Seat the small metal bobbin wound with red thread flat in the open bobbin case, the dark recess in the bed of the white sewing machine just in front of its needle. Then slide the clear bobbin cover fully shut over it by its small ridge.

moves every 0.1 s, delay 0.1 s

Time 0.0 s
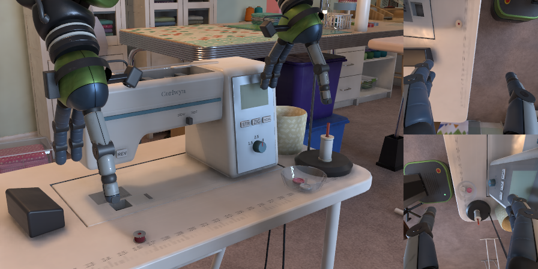C518 R547546462500600500442500582126t500425646i512574647m488574647e612467440 L466556386500600500558500418126t500575645i512426647m488426647e532474369

R502499500 L501499500
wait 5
R501499499
hold
hold
Lt500499500i500501500m500501500
R499500498500500501500 L503499500500502501500t500491500i500509500m500509500
R496500495501499502500 L504499501500505502500t500488500i500512500m500512500
R492501492502499503500 L505500503501509503500t500489500i500511500m500511500
R490501489502498504500 L506501505501513505500t500489500i500511500m500511500
R492501486502497504500 L507501506501516506500t500489500i500511500m500511500
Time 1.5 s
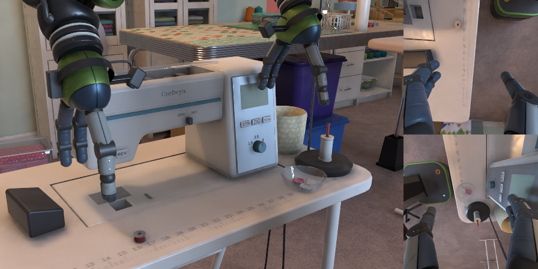C518 R545546460499600501442499581126t500425646i512574647m488574647e612467439 L466556386499600500554501416109t500564646i512438647m488438647e534475368

R495501483502496504500 L508502507501519507500t500489500i500511500m500511500
R500501482502496504500 L508502508501521508500t500489500i500511500m500511500
R503501483501497504500 L509502508502522508500t500489497i500511496m500511496
R505500485501497504500 L509502508502523508500t500491495
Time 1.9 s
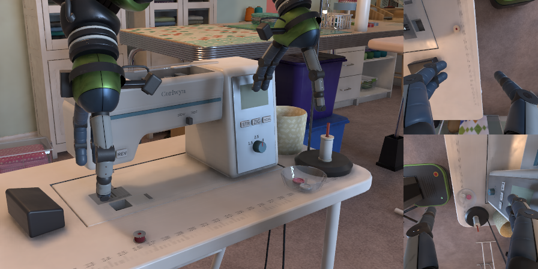C518 R542547455494600503439494579126t500425646i512574647m488574647e613468436 L468557388492600503535505407084t500551646i512450647m488450647e542478367

R508500486501498505500 L509502508502522508500t500493500i500506500m500506500
R510499487502498505500 L509503508501522508500t500497497i500503497m500503497
R513498488502498506500 L509503508501522508500t500494499i500505499m500505499
R516496489503499507500 L509503508501522508500t500487497i500510498m500510498
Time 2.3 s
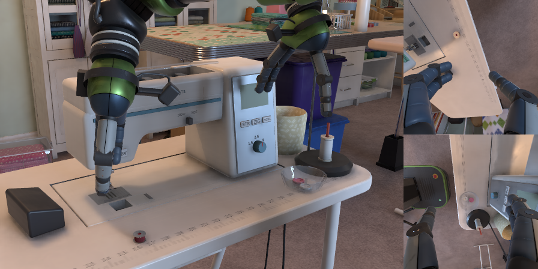C518 R544547451489599504437490577126t500425646i512574647m488574647e619472432 L471558391484598507509509401065t500541643i512459644m488459644e551481364

R520494489503499508500 L509502508502522508500t500499500i500501500m500501500
R523492489503500508500 L509502508502522508500t500495499i500504499m500504499
R525489490503500509500 L509502508502523508500t500505500i500496500m500496500
R525488491503500508500 L509503508502523509500t500498499i500501500m500501500
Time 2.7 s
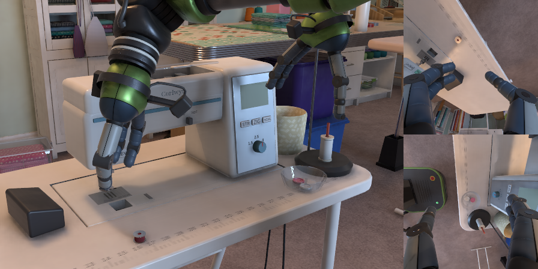C518 R550545447481598508438482576126t500425646i512574647m488574647e631478428 L473560394478597514483510402053t500535641i512465643m488465643e560483360

R523488492502500507500 L508503508502522509500t500495498i500503499m500503499
R519489493502500505500 L509503508502522508500t500495498i500504499m500504499
R514491495501500504500 L508503508501522508500t500507499i500495498m500495498
R509494497501500503500 L508503508501522508500
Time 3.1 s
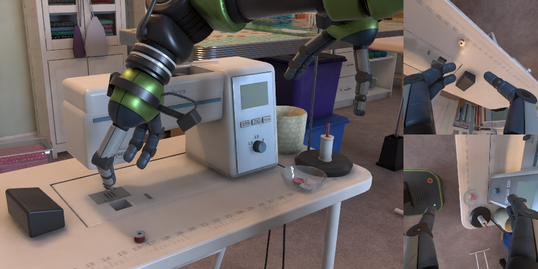C518 R557541444472596510439474575126t500425646i512574647m488574647e643482423 L475561397474594522457509410047t500531640i512467642m488467642e567484356

R506497498 L508503508502522508500
R503498499 L508503507502522508500i500497500m500497500
L508503507502522508500
L507502506502519507500
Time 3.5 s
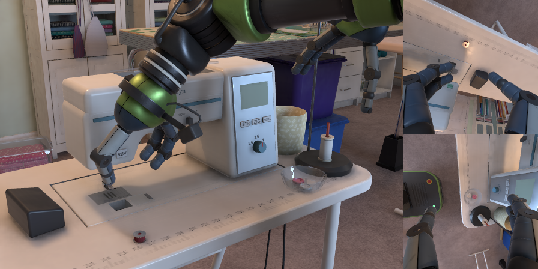C518 R559540444470595511440472575126t500425646i512574647m488574647e647482422 L477562400473591530435505424062t500540639i512461640m488461640e573484352

L506501505502516506500
L505501504501512505500
L503501503501509504500
hold
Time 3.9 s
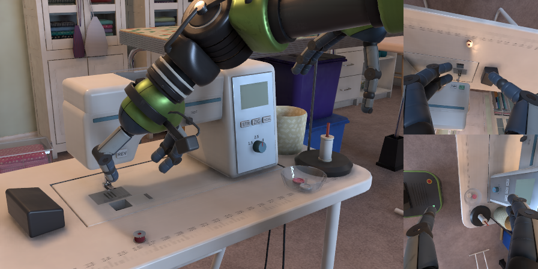C518 R559540444470595511440472575126t500425646i512574647m488574647e647482422 L479563402473589537421501439063t500540639i512460641m488460641e577483349

L502500501500503501500
L502499500
hold
hold
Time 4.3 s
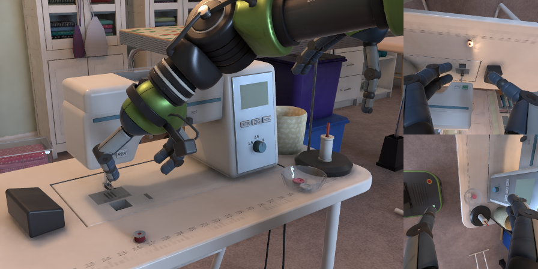C518 R559540444470595511440472575126t500425646i512574647m488574647e647482422 L480563403473588538418500443063t500540639i512460641m488460641e578483349

hold
hold
R502499499
L502498499
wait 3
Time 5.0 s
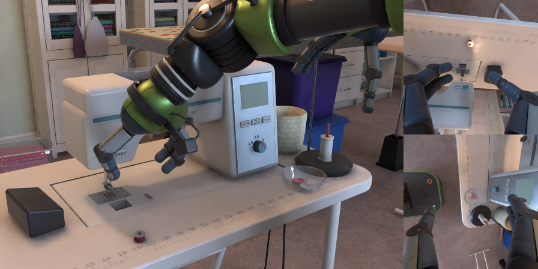C518 R559540444470595511440472575126t500425646i512574647m488574647e647483422 L480563403473588538418500443063t500540639i512460641m488460641e578483349

hold
R502500500
R502504500e500504500 Le501504499
R501509500e500509500 L501498500e503509498
R501514499e500515500 Le504515497
R501517499e499519500 Le505519497
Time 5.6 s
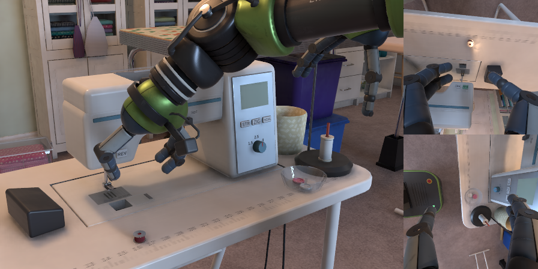C518 R559542444470595511440472575126t500425646i512574647m488574647e647484422 L480563403473588538418500443063t500540639i512460641m488460641e578484348

R501520499e500522500 Le505521497
R501522500e500523500 Le505523497
R501522500e500523500 Le505523497
R501520500e500521500 L501500499e504521498
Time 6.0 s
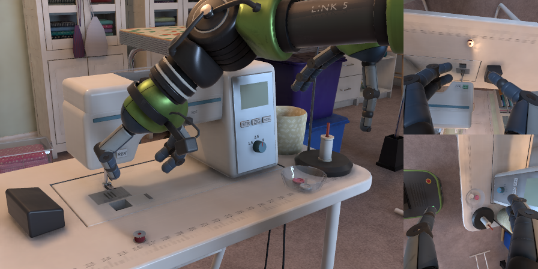C518 R559549444470595511440472575126t500425646i512574647m488574647e647490422 L480562403473588538418500443063t500540639i512460641m488460641e580491347

R501517500e500518500 Le503517498
R501512499e500513500
R501507499
hold
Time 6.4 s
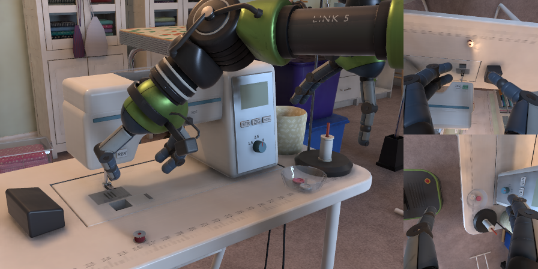C518 R559554444470595511440472575126t500425646i512574647m488574647e647497422 L480563403473589538418500443063t500540639i512460641m488460641e581497347

L501500500
R501500500
hold
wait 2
L500507502t500493490i500508490m500508490
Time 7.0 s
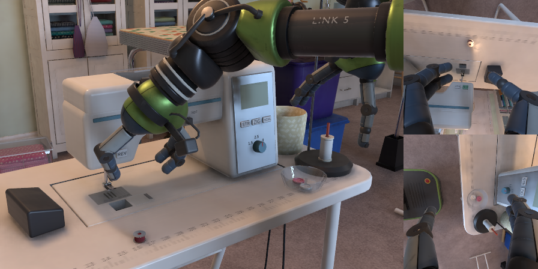C518 R559555444470595511440472575126t500425646i512574647m488574647e647497422 L480563403473589538418500443063t500540639i512460641m488460641e581498346

L499515504t500488490i500512490m500512490
L498527508t500489492i500511492m500511492
L497537510t500490497i500510497m500510497
L496543512501500500500t500498499i500502499m500502499
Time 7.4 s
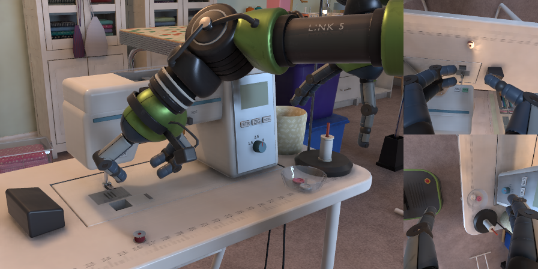C518 R559555444470595511440472575126t500425646i512574647m488574647e647497422 L479567404473588538418500443042t500530630i512471632m488471632e580498348

L496544512t500493497i500506498m500506498
L497540511t500498499i500501499m500501499
L498535509t500493497i500505498m500505498
L499528506t500499502i500502501m500502501
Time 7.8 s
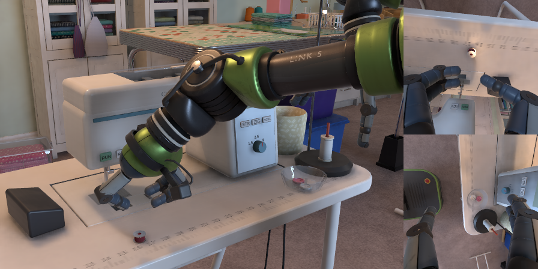C518 R559555444470595511440472575126t500425646i512574647m488574647e647497422 L478582408473588539418500443030t500524628i512477630m488477630e573499352

L500522503t500497499i500503499m500503499
L500516501t500501502i500501501m500501501
L501511500i500500501m500500501
L501507499
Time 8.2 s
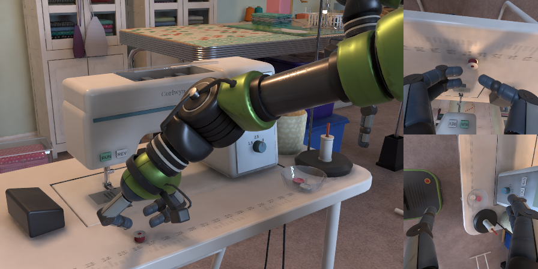C518 R559555444470595511440472575126t500425646i512574647m488574647e647498422 L477590410473588539418500443025t500521628i512479629m488479629e568499355

L501504499
hold
hold
hold
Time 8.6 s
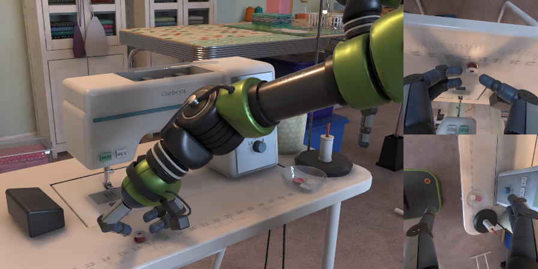C518 R559555444470595511440472575126t500425646i512574647m488574647e647498422 L477592410473588539418500443026t500522630i512478631m488478631e567499356

L501501500t500495500i500505500m500505500
L500502500
L500502500t500495500i500505500m500505500
Lt500495500i500505500m500505500
Lt500495500i500505500m500505500
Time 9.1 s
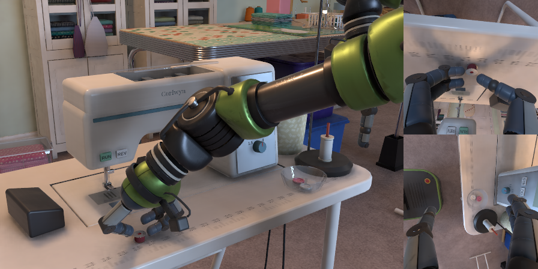C518 R559555444470595511440472575126t500425646i512574647m488574647e647498422 L477593410473588539418500443018t500518630i512483631m488483631e567499356

Lt500495500i500505500m500505500
Lt500495500i500501500m500505500
Lt500495500m500505500
Lt500500499i500500499m500505499
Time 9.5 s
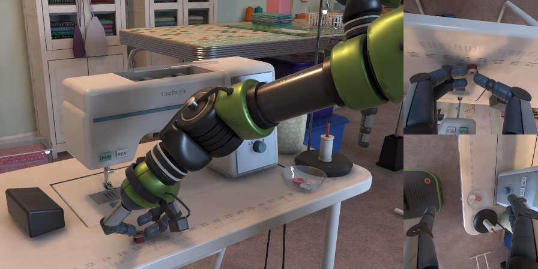C518 R559555444470595511440472575126t500425646i512574647m488574647e647497422 L477593410473588539418500443008t500513630i512486631m488488631e567499356

Lt500501499m500505500
Lt500498499i500502499m500500499
Lt500495498i500503499m500500499
Lt500494498m500500499
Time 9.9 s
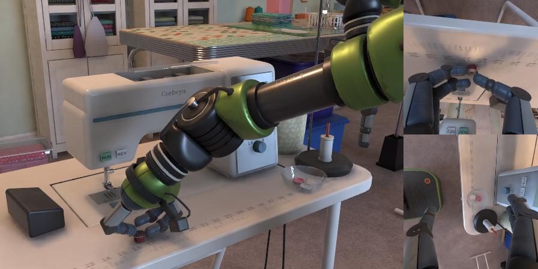C518 R559555444470595511440472575126t500425646i512574647m488574647e647498422 L477593410473588539418500443006t500513629i512485631m488493631e567499356

Li500504498
hold
Lt500496498
L501497500
L501493500
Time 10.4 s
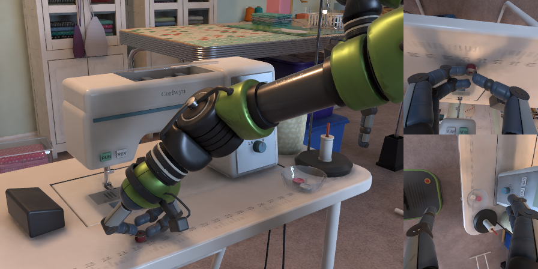C518 R559555444470595511440472575126t500425646i512574647m488574647e647498422 L477593410473588539418500443005t500511630i512484631m488493630e567499356

L500488504501500499500
L497484510
L494486519502500498500
L490491528502500497500
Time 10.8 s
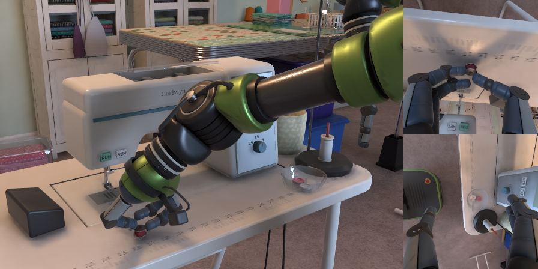C518 R559555444470595511440472575126t500425646i512574647m488574647e647498422 L477590411474588540418501443005t500511630i512484631m488493630e567499356

L487497535503500496500
L486500539503500496500
L485501540503500496500
L485502539503500496500
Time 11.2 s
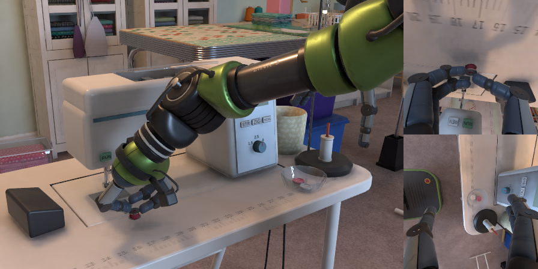C518 R559555444470595511440472575126t500425646i512574647m488574647e647498422 L473589422477588542418506443005t500511630i512484631m488493630e560498362

L485503536502500496500
L486504530502500497500
L488503522502500497500
L491503515
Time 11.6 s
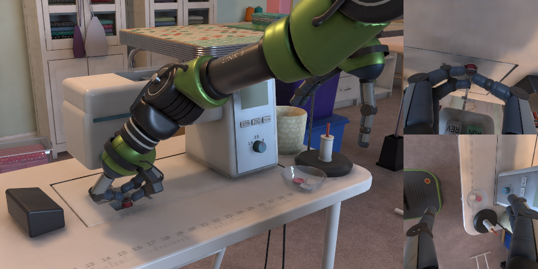C518 R559555444470595511440472575126t500425646i512574647m488574647e647498422 L467590434481588544419511443005t500511630i512484631m488493630e549494372

L494502510
L497501506
hold
L500499501t500497498
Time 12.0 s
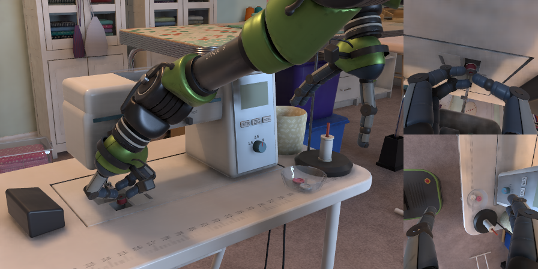C518 R559555444470595511440472575126t500425646i512574647m488574647e647498422 L464591439483587546419514443005t500511630i512484631m488493630e543491377

Lt500498499i500504498m500499500
hold
hold
hold
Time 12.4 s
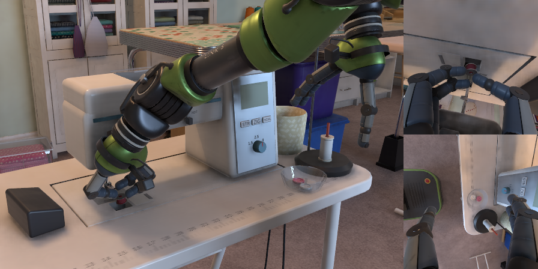C518 R559555444470595511440472575126t500425646i512574647m488574647e647498422 L464591439483587546419514443005t500511630i512484631m488493630e543491377

L500501499
L500503499
L500505499
L500505500
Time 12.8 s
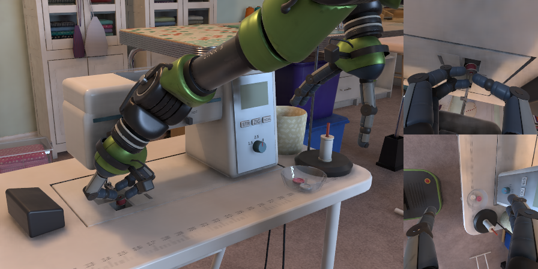C518 R559555444470595511440472575126t500425646i512574647m488574647e647498422 L464592439483587546419514443006t500511630i512484631m488492630e542491378

L501506499
L501505500
L501505500
L501505500500500499500
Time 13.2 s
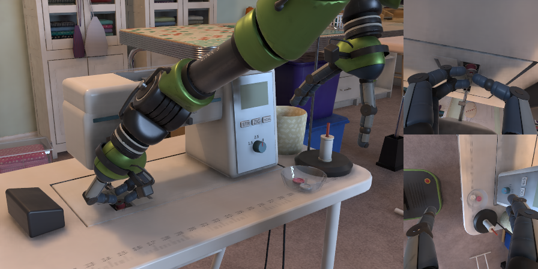C518 R559555444470595511440472575126t500425646i512574647m488574647e647498422 L464594439483587546419514443006t500511630i512484631m488492630e540490379

L502504499
hold
L501498499
hold
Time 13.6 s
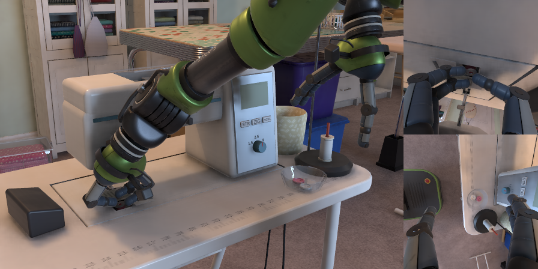C518 R559555444470595511440472575126t500425646i512574647m488574647e647497422 L464596439483587546419514443005t500511630i512484631m488492630e538488381

hold
hold
hold
hold
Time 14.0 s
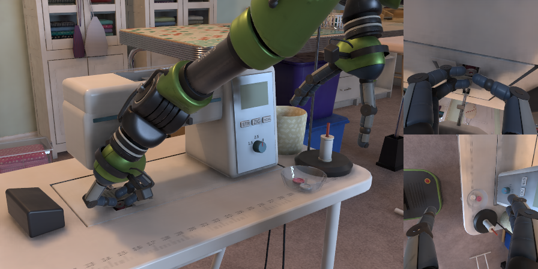C518 R559555444470595511440472575126t500425646i512574647m488574647e647498422 L464595439483587546419514443006t500511630i512484631m488492630e538489381

Lt500498499i500502499
Lt500499500i500501500
Lt500501500i500498500m500498500
Lt500503500i500497500m500497500
Lt500505500i500496500m500495500
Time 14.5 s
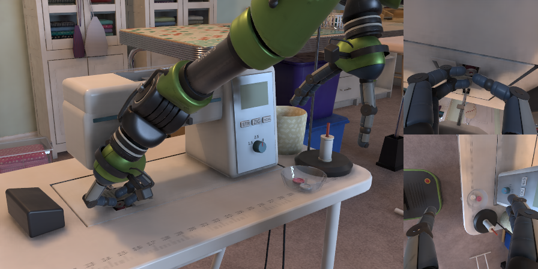C518 R559555444470595511440472575126t500425646i512574647m488574647e647498422 L464595439483587546419514443006t500511630i512484631m488492630e538489381

Li500496500
Lt500504500
hold
Lt500503501i500501500
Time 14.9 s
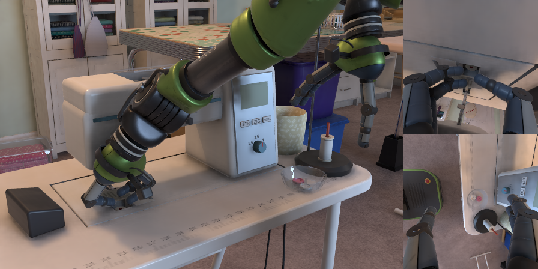C518 R559555444470595511440472575126t500425646i512574647m488574647e647498422 L464595439483587546419514443014t500515629i512480631m488487630e538489381

Lt500503501
L501496500500500501500
L502491500499500502500t500503502i500502500
L507488504498500503500i500503500
L515490510497500504500t500501500m500498500
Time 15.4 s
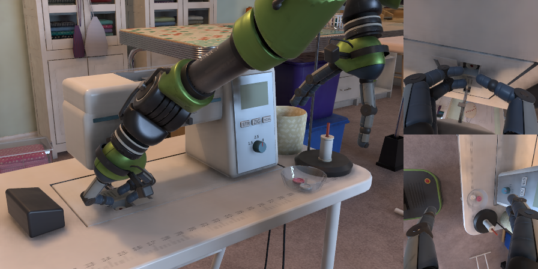C518 R559555444470595511440472575126t500425646i512574647m488574647e647498422 L464594439482588545419513443016t500518630i512481631m488487630e539489380

L522493516497500505500t500500499i500502500m500497501
L527497520497501506500t500499499
L527499520497501506500
L523501518497500505500
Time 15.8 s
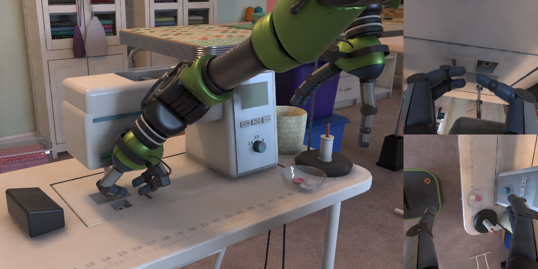C518 R559555444470595511440472575126t500425646i512574647m488574647e647498422 L470592444478588542418506443016t500518630i512484631m488485630e545491380

L517503513497500504500
L510505507498500503500
L505505503
L502505500
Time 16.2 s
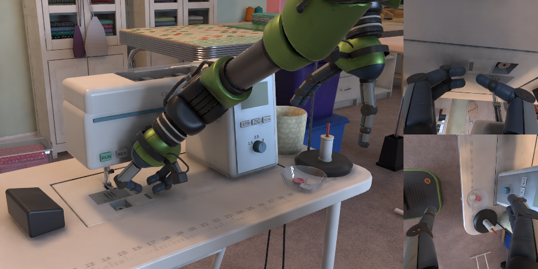C518 R559555444470595511440472575126t500425646i512574647m488574647e647498422 L475594448474588539418500443016t500517630i512484631m488484630e547491383

hold
hold
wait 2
L499499498
L497499496
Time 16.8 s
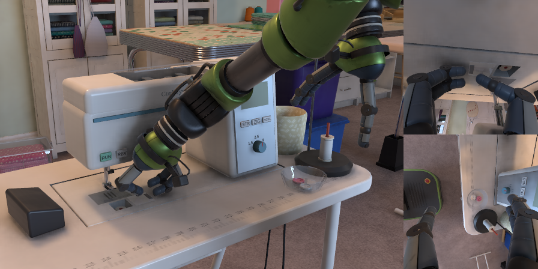C518 R559555444470595511440472575126t500425646i512574647m488574647e647498422 L476595449473588539418500443016t500517630i512484630m488484630e546490385

L494499494
L491499493
L490499492
L489499491
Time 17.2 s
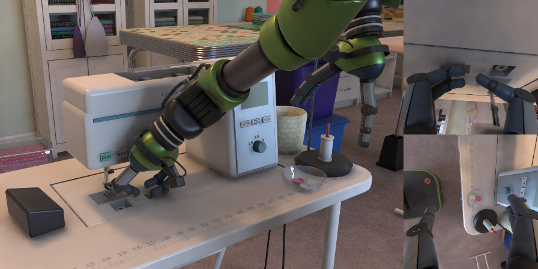C518 R559555444470595511440472575126t500425646i512574647m488574647e647498422 L474595447473588539418500443016t500517630i512484630m488484630e545490384

L489499491
L489499491
L489499491
L489499491
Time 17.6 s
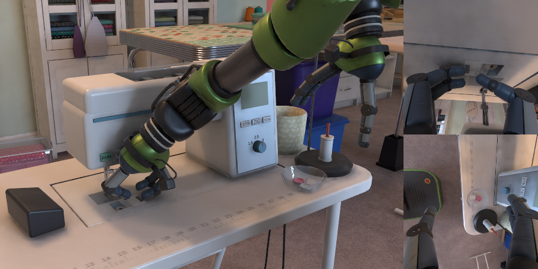C518 R559555444470595511440472575126t500425646i512574647m488574647e647498422 L470595444474588539418500443016t500517630i512484630m488484630e543489384

L490499492i500501501
L492499494
L494499495
L496500496
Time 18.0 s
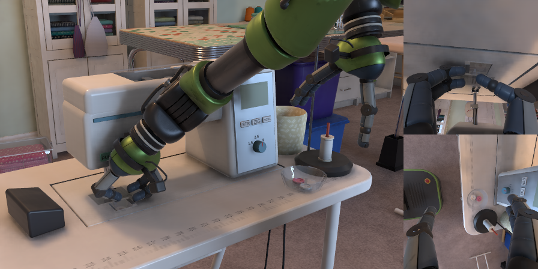C518 R559555444470595511440472575126t500425646i512574647m488574647e647498422 L466595442474588539418500443016t500517630i512484631m488484630e541489383

hold
L499500498500500501500i500502500
hold
Li500503500
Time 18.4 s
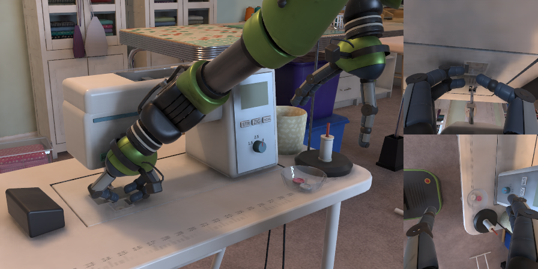C518 R560555444470595511440472575126t500425646i512574647m488574647e647497422 L465594441473588539418500443017t500517630i512482631m488484630e541489383

L500500499i500504500
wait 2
L502495497t500509500i500495500m500491500
L504490494t500517501i500487501m500483501
L508482490t500524512i500472512m500476512
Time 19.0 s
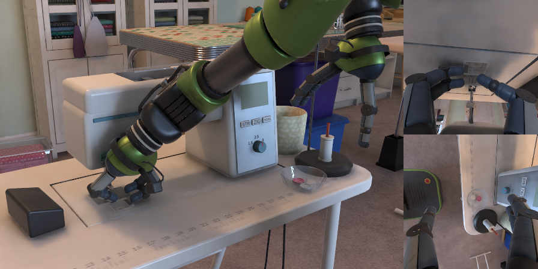C518 R559555444470595511440472575126t500425646i512574647m488574647e647498422 L465594441473588539418500443024t500521630i512480631m488480631e541489383

L512475485t500523515i500472515m500474516
L515468478t500527512i500473511m500473512
L516463473t500527505i500475504m500473505
L517461469t500525502i500477501m500475501
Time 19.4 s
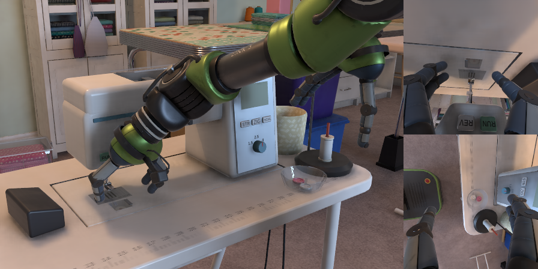C518 R559555444470595511440472575126t500425646i512574647m488574647e647498422 L469586435473588539418500443088t500552645i512447646m488448646e551495373

L516461468t500516501
L515466472i500491500m500491500
L512471476t500504500
L509478483
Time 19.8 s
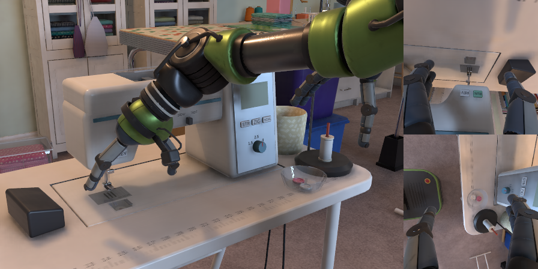C518 R559555444470595511440472575126t500425646i512574647m488574647e647498422 L474574426473588539418500443126t500573646i512426646m488426646e564498360

L507484487
L504490492
L503495495
hold
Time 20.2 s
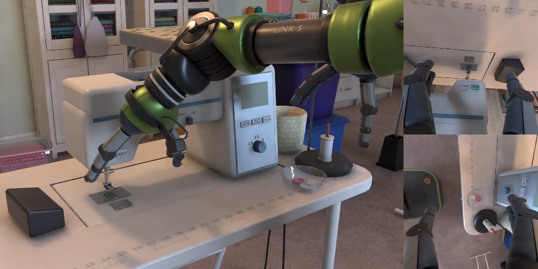C518 R559555444470595511440472575126t500425646i512574647m488574647e647497422 L476569421473588539418500443126t500575646i512426647m488426647e569499355

L501498499
hold
hold
hold
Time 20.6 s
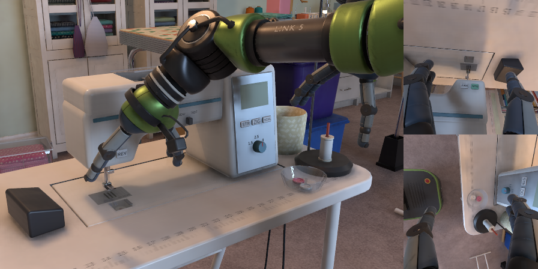C518 R559555444470595511440472575126t500425646i512574647m488574647e647497422 L476568421473588539418500443126t500575646i512426647m488426647e569499355

hold
hold
hold
hold
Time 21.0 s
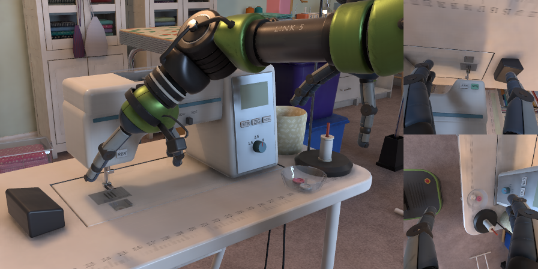C518 R559555444470595511440472575126t500425646i512574647m488574647e647498422 L476568421473588539418500443126t500575646i512426647m488426647e569499355

done
